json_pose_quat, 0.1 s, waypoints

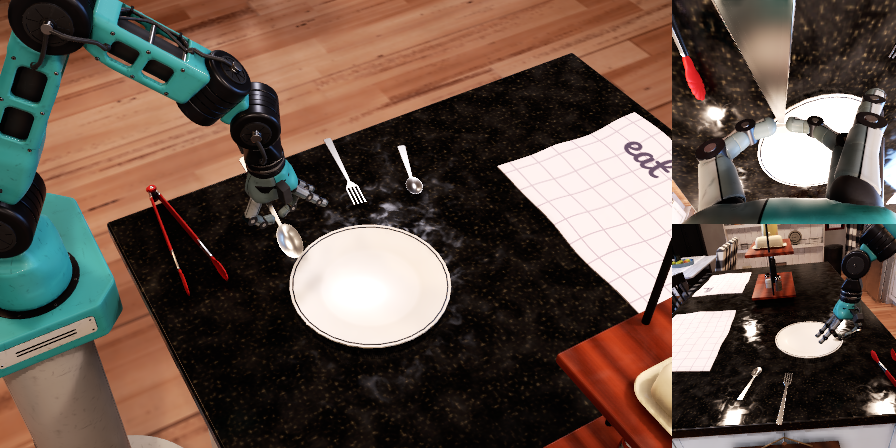R 407 -168 92, 11 4 -99, 99 11 12, 8, tips 0 -14 108, 19 75 117, 0 8 110, -19 75 117. Camera 20 -1114 1106, 32 62 -71, 88 -48 -2
{"arm": {"position": [0.407, -0.168, 0.092], "rotation": [0.030, 0.666, 0.744, 0.051], "gripper": 0.008, "thumb": [0.000, -0.014, 0.108], "index": [0.019, 0.075, 0.117], "middle": [0.000, 0.008, 0.110], "ring": [-0.019, 0.075, 0.117]}}

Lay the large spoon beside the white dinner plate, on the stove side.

{"arm": {"position": [0.375, -0.216, 0.094], "rotation": [0.032, 0.668, 0.742, 0.051], "gripper": 0.000, "thumb": [0.000, -0.011, 0.106], "index": [0.019, 0.077, 0.117], "middle": [0.000, 0.003, 0.106], "ring": [-0.019, 0.077, 0.117]}}
